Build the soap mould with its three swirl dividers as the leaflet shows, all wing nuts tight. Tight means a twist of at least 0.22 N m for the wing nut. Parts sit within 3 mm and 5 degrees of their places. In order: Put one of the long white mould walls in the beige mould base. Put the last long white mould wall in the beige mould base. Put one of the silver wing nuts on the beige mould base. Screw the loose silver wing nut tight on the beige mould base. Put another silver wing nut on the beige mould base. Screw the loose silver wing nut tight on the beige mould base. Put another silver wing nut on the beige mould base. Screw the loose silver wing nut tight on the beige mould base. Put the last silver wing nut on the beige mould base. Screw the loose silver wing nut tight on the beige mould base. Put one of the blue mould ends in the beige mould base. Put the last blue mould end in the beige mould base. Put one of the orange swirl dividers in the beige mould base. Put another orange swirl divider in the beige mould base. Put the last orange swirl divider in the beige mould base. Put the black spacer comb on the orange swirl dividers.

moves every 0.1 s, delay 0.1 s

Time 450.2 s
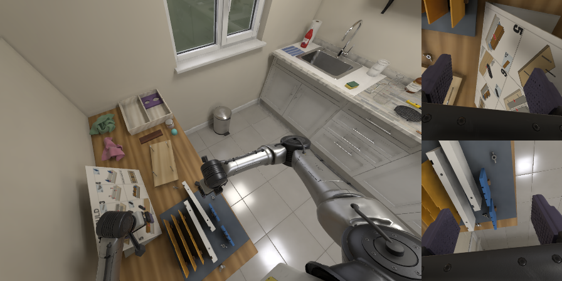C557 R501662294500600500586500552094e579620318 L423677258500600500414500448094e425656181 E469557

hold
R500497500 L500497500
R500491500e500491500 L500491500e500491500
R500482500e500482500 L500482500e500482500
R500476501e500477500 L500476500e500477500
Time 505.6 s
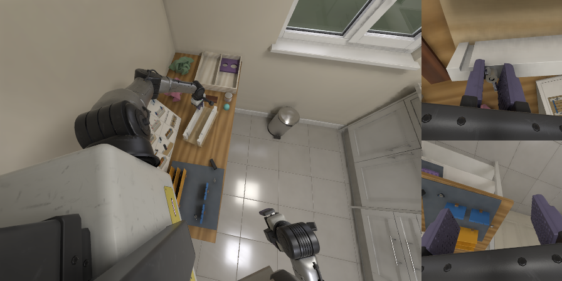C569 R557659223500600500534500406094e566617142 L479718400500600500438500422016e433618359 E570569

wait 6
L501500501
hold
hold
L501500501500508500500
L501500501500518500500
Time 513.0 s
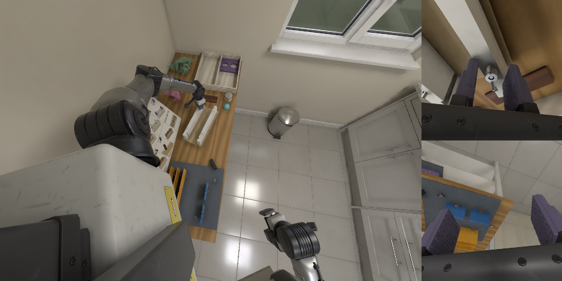C569 R557659223500600500534500406094e566617142 L480717401500600500446500584034e435616361 E570569

L500500500
hold
L500499500
L500493500
L500486499
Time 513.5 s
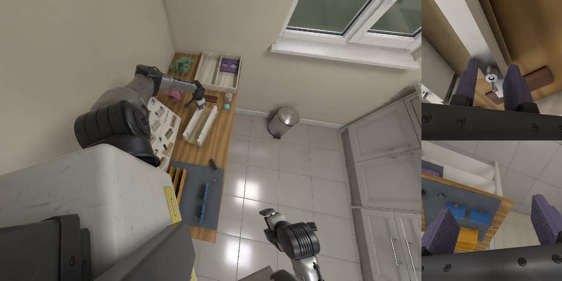C569 R557659223500600500534500406094e566617142 L479717400500600500446500584034e435615361 E570569

L501476494500501500500
L503472485500503500516
L506479471500505500500
L510490456499507500500
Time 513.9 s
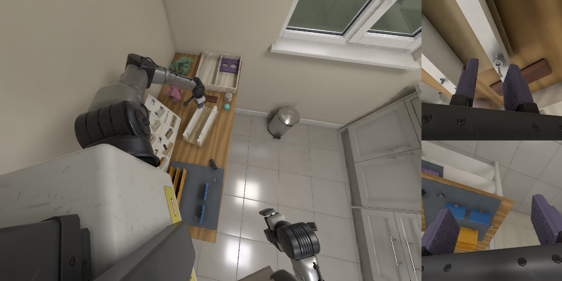C569 R557659223500600500534500406094e566617142 L480707396500600501448499586034e430607364 E570569

L511498445499508500500
L512500443499509500500
L512500443499509500500
L512501442500509500500
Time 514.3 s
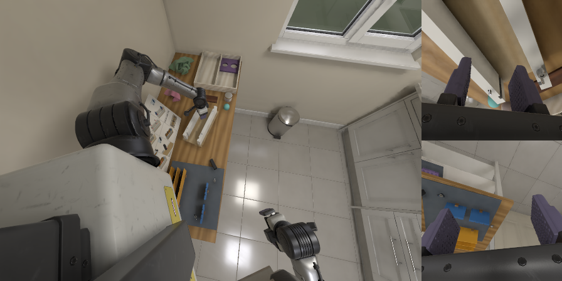C569 R557659223500600500534500406094e566617142 L485706374500600500459500591050e427603365 E570569

L512501442500509500500
L513500441499509499500
L513500442499509500500
L512500442500509500500
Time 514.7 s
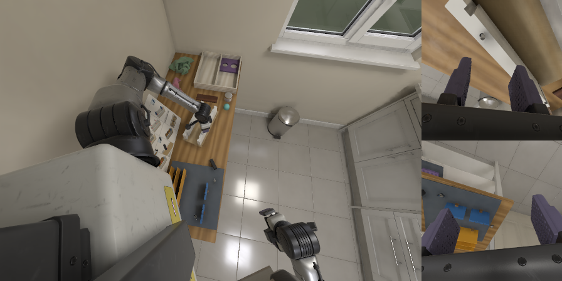C569 R557659223500600500534500406094e566617142 L490706352500600500470500595050e427608363 E570569

L512500442500509500500
L512501442500509500500e511528486
L512501442499509500500
L513500443499509500500
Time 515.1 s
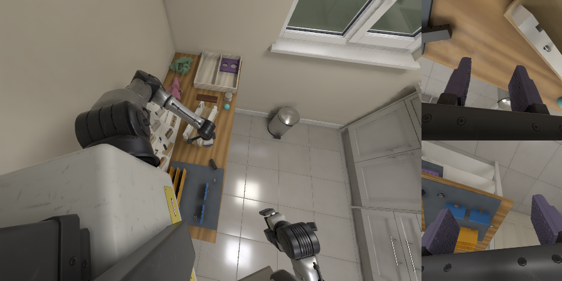C569 R557659223500600500534500406094e566617142 L495706325500600500485500599050e430619357 E570569

L512500442500509500500
L512500442500509500500
L512500442500509500500
L512501443500509500500
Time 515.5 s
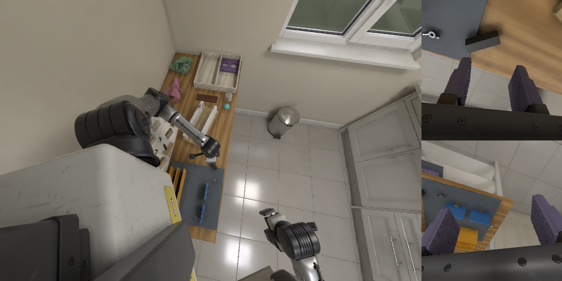C569 R557658223500600500534500406094e566617142 L500706300500600500498500600050e436633348 E570569

L512506445500508500500
L510513451500507500500
L508524462500506500500
L505532473500505500500
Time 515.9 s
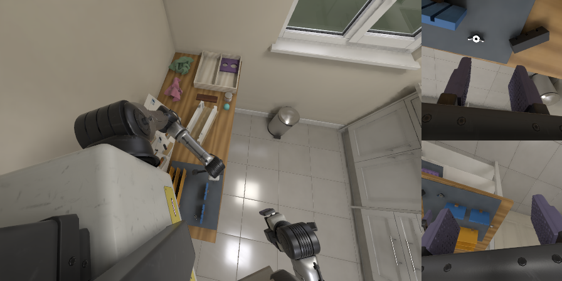C569 R557658223500600500534500406094e566617142 L505708280500600500508500600050e445646333 E570569

L502536485
L501535493
L500528498e505503492
L500519500
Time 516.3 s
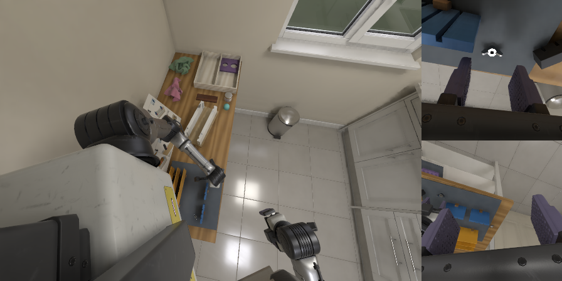C569 R557658223500600500534500406094e566617142 L506725272500600500513500599050e448652324 E570569

L501510501
hold
hold
hold
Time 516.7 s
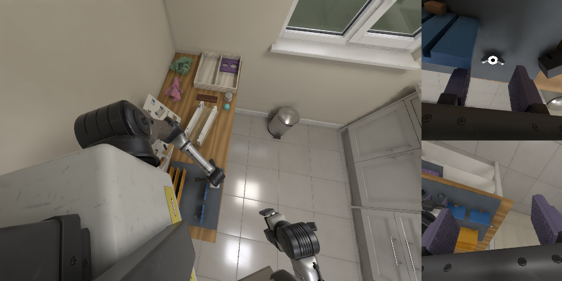C569 R557659223500600500534500406094e566617142 L506729272500600500513500599050e450652323 E570569

L500504500499498500493
L501510500499495500500
L501514499499495500500
L501516499500496500500
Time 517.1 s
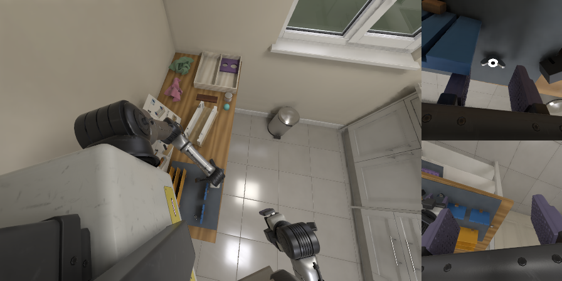C569 R557659223500600500534500406094e566617142 L506731272500600499509501600050e450653322 E570569

L500514500500498500504
L500511500
L500506501
hold
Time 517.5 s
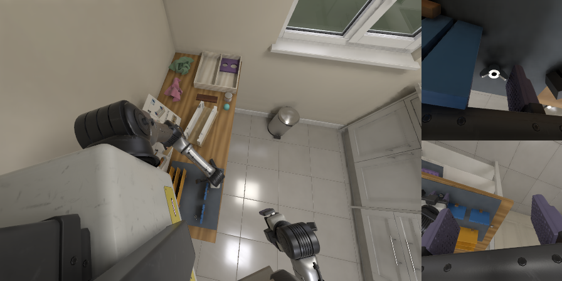C569 R557659223500600500534500406094e566617142 L507736272500600499506501600044e450654319 E570569

hold
L500500500500500500460
L500500500500500500460
L500500500500500500460
hold
L500500500500500500460
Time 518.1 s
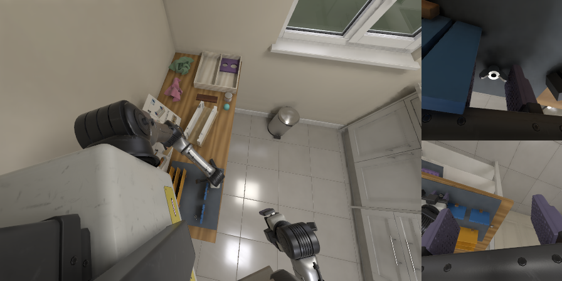C569 R557659223500600500534500406094e566617142 L507737272500600499506501600036e450654319 E570569

hold
hold
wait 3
L500493500
L500484500
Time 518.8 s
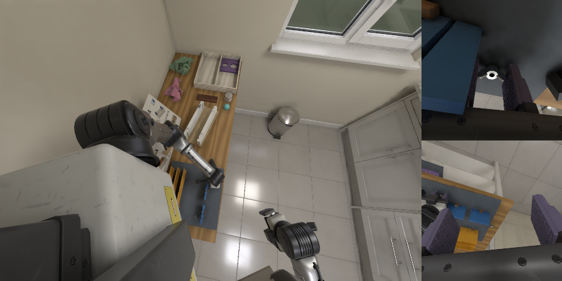C569 R557659223500600500534500406094e566617142 L507737272500600499506501600033e450654319 E570569

L500471500
L500461500
L500455503
L500454508
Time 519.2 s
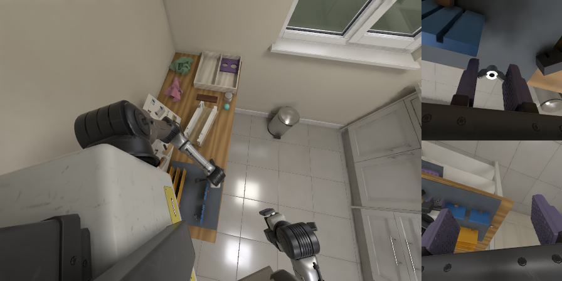C569 R557659223500600500534500406094e566617142 L507723272500600499506501600033e448652323 E570569

L500457520
L500464533e496480533
L499477546500501500500
L499489555
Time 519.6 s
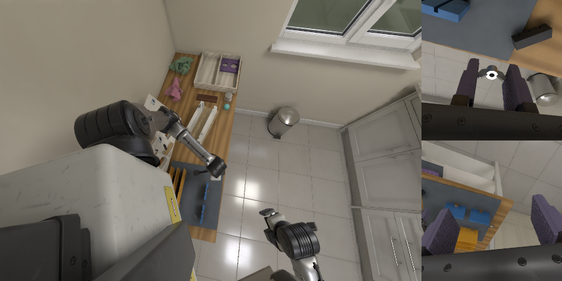C569 R557659223500600500534500406094e566617142 L507708280500600499506501600033e446646333 E570569

L498496559500501501500
L499499560501501500500
L499500560501501500500
L498500560500501500500
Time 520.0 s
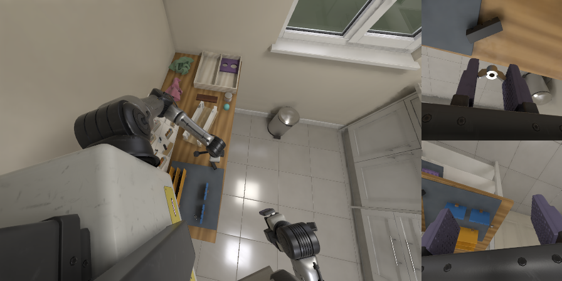C569 R557659223500600500534500406094e566617142 L506705306500600499508501600033e441634347 E570569

L498499560500501500500
L498500560500501500500
L499500560
L499500560501501500500
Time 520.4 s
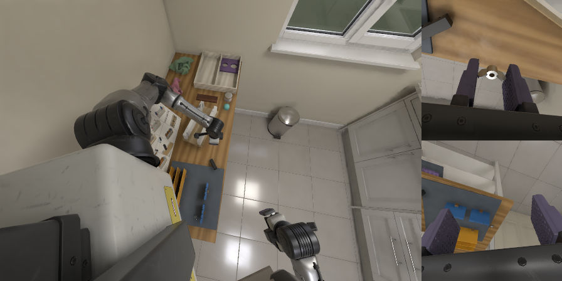C569 R557659223500600500534500406094e566617142 L505705332500600499509501600033e438622357 E570569

L498500559
L498500559500501500500
L498500559500501500500
L499499560501501500500
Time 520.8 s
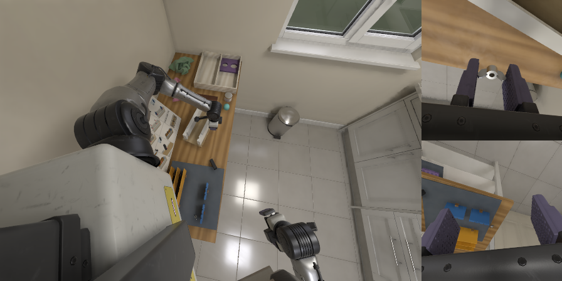C569 R557659223500600500534500406094e566617142 L504705357500600499511501599033e437614362 E570569

L499499559501501500500
L498501557
L498508548500501500500
L499515537
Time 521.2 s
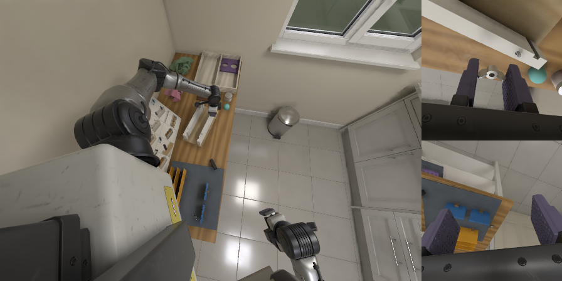C569 R557659223500600500534500406094e566617142 L504705382500600500512500599033e439611364 E570569

L500518521501501500500
L500516508
L500510501
L500504499
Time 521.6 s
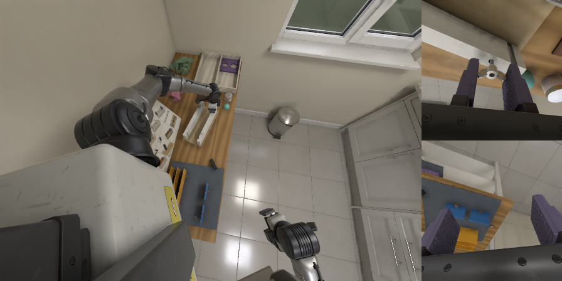C569 R557659223500600500534500406094e566617142 L504712390500600500513500599033e444616362 E570569

hold
hold
hold
L500502500
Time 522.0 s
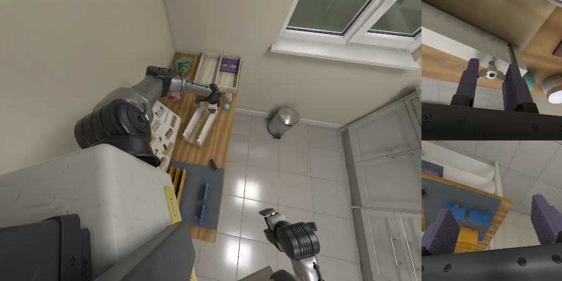C569 R557659223500600500534500406094e566617142 L504712390500600500513500599033e445617362 E570569

L501505499
L501505499
L500504500
L500504501
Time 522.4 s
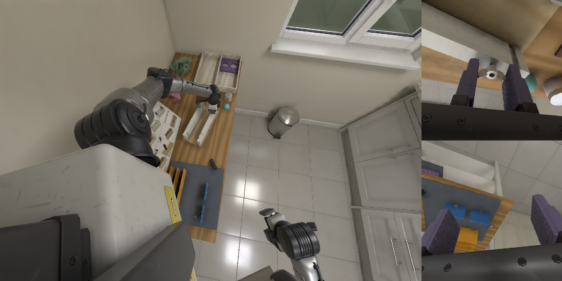C569 R557659223500600500534500406094e566617142 L504714389500600500513500599033e445618361 E570569

L500505500
L500504499
L499503499
hold
hold
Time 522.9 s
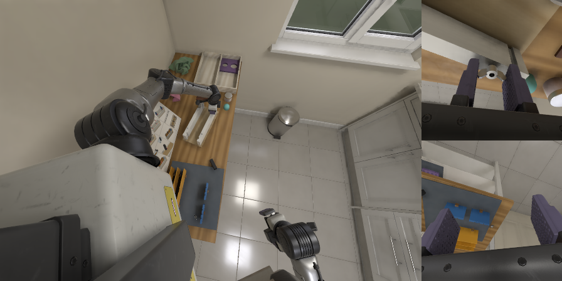C569 R557659223500600500534500406094e566617142 L504715390500600500513500599033e446619360 E570569

L499503499500509500500
L499503499500521500500
L499503499500534500500
L499503499500543500500
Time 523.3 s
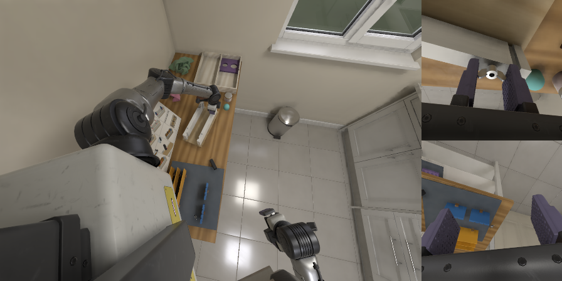C569 R557659223500600500534500406094e566617142 L504715390500600500533500595033e446619361 E570569

L499503499500547500500
L499503499500548500500
L499503499500548501500e504496503
L499503499500547501500
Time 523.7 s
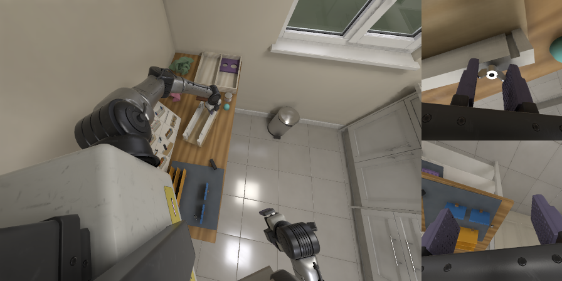C569 R557659223500600500534500406094e566617142 L504715389500600500585500553033e447618361 E570569

L499503499500539500500
L499503499500528500514
L499503499500515500509
hold
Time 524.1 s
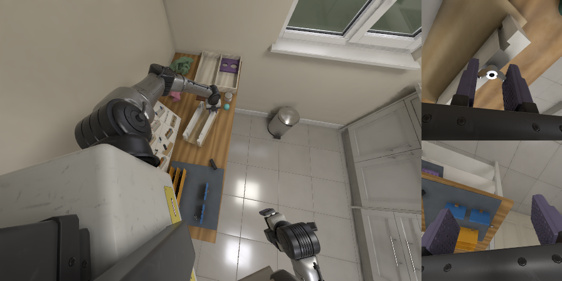C569 R557658223500600500534500406094e566617142 L504715389500600500600500507033e447616362 E570569

hold
L500501502
L498501514500496500500
L496502523500492500500
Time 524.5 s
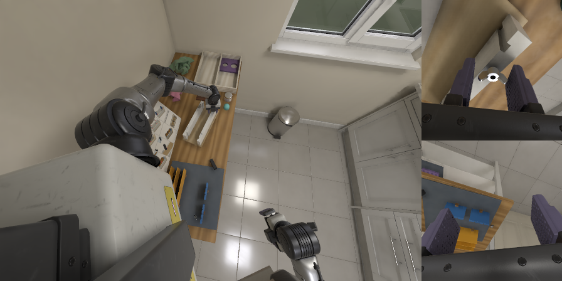C569 R557658223500600500534500406094e566617142 L503716389500600500600500505042e447616362 E570569

L492501517500491500500
L489500503500490500500
L494501486500490500500
L503500475500490500500
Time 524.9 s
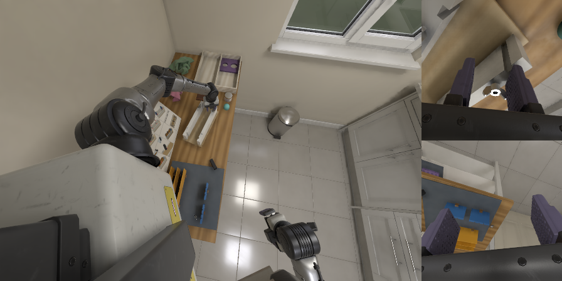C569 R557658223500600500534500406094e566617142 L500716395500600500598500519042e448617362 E570569

L508500468500490500500
L509501467500490500500
L501501476500490500500
L493500484500490500500
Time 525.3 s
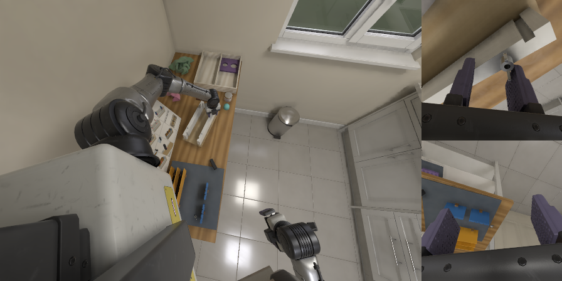C569 R557658223500600500534500406094e566617142 L503716382500600500594500534042e445616362 E570569

L487500491500490500500
L485501496499491501500
L484501507499491501500
L484500518500490500500
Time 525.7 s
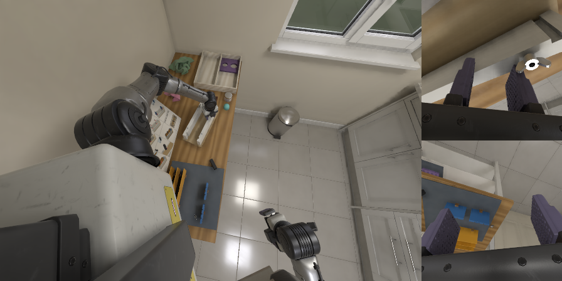C569 R557658223500600500534500406094e566617142 L498716379500600500589500546042e441615362 E570569

L484499525500489500500
L484499526500489500500
L495500519500490500500
L505501513500490500500
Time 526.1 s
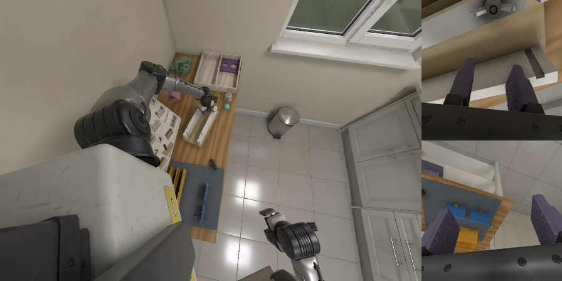C569 R557658223500600500534500406094e566617142 L492716389500600500580500560042e439613363 E570569

L513500509500490500500
L517500505500490500500
L521500495501490500500
L524500485501490500500
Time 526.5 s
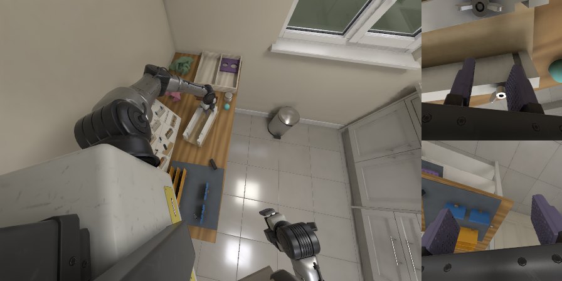C569 R557659223500600500534500406094e566617142 L497716391500600499571501571042e443616362 E570569

L527500478500490500500
L528500476499491499500e512505497
L516500479500491499500
L502500483500490500500
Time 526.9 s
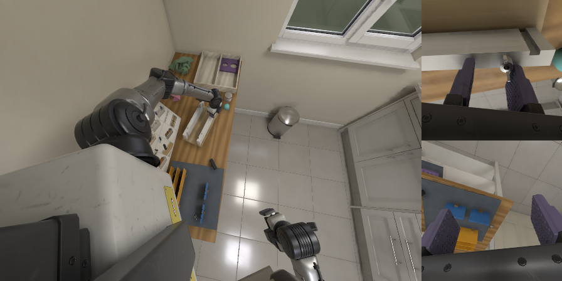C569 R557658223500600500534500406094e566617142 L507716383500600500560500580042e447619361 E570569

L494501485500490500500
L490501487500490500500
L483501496500490500500
L477500507500490500500
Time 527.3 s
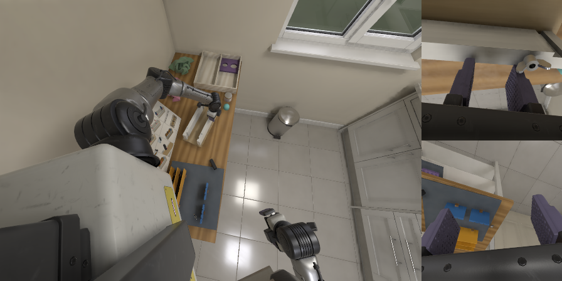C569 R557659223500600500534500406094e566617142 L504717377500600500547500588042e444618361 E570569

L474500513500490500500
L473500513500490501500
L485500513500490500500
L497500514500490500500
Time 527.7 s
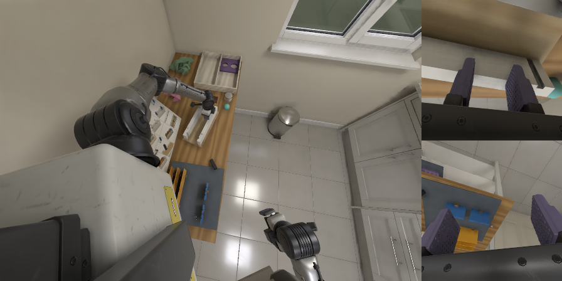C569 R557659223500600500534500406094e566617142 L494717382500600500534500594042e439615362 E570569

L505500515500490500500
L510500514500490500500
L520499508500490500500
L529499500500490500500
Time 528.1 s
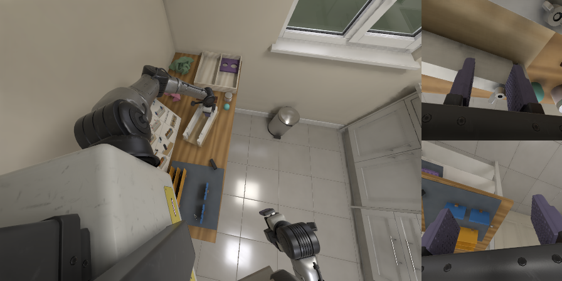C569 R557659223500600500534500406094e566617142 L496717387500600500522500598042e441616361 E570569

L535499495500490500500
L534499495501490500500
L523500491500490500500
L511501487500490500500
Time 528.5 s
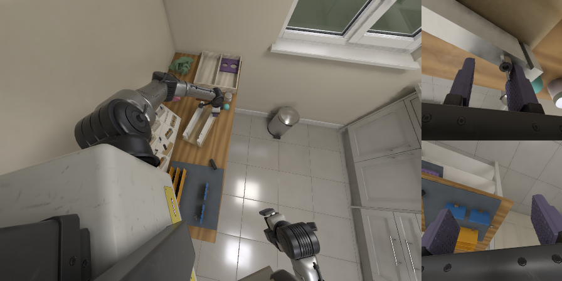C569 R557659223500600500534500406094e566617142 L510717386500600500505500600042e449621359 E570569

L504501484500490500500
L499501483500490500500
L488501486500491500500
L477501493500491500500
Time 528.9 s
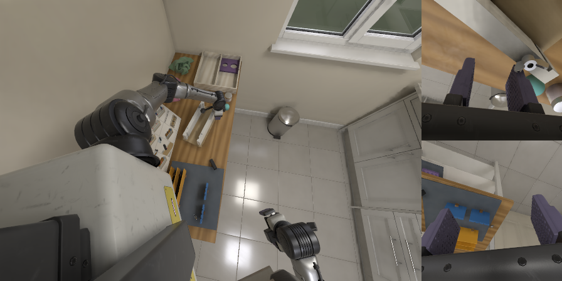C569 R557659223500600500534500406094e566617142 L511717380500600500490500600042e449622358 E570569

L471500496499490500500
L471501496499489500500
L480500503500490500500
L489500510500490500500
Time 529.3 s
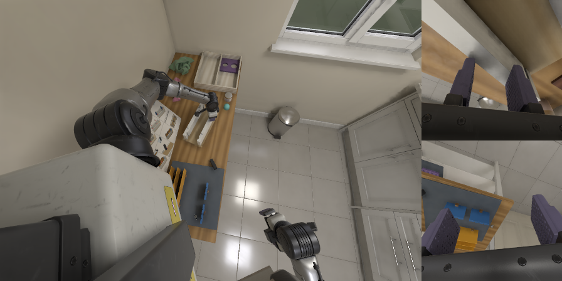C569 R557659223500600500534500406094e566617142 L500717378500600500476500597042e441619360 E570569

L495500515500490500500
L500500518500490500500
L513500517500490500500
L523499514500490500500
